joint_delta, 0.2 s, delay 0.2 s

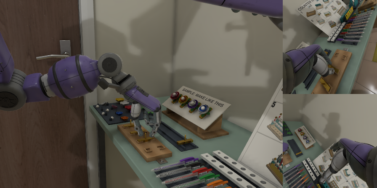R joints 89 43 -38 115 64 -102 35, 493 -163 372, 0 0 -100, 95 30 0, 96, tips 15 -12 123, 21 106 124, 4 106 125, -13 107 122. L joints 30 22 -22 109 34 -72 -13, 448 95 36, 1 -1 -100, -75 67 -1, 7, tips 15 -31 124, 16 -62 125, 6 -44 74, -10 -41 66. Torso joints 481. Base. Camera 83 -458 339, 51 82 -27, 85 -53 1

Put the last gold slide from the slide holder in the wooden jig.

R500500500499500500499500t500500500 L571467482455496472508501t500500500i500500500m500500500r500500500 B500500500
